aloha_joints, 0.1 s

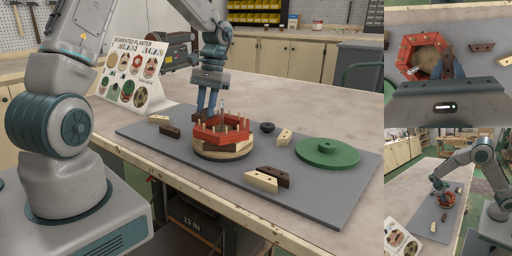R joints -25 32 -21 103 11 64 -10, 495 73 114, -28 -4 -96, -17 99 1, 27. Torso joints 600. Base. Camera -54 -531 426, 58 70 -41, 76 -65 -4
[-0.440, 0.550, -0.364, 1.801, 0.195, 1.118, -0.180, 0.24, 0.600, 0.000, 0.000, 0.000]

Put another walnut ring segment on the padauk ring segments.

[-0.438, 0.556, -0.362, 1.806, 0.197, 1.107, -0.183, 0.16, 0.600, 0.000, 0.000, 0.000]
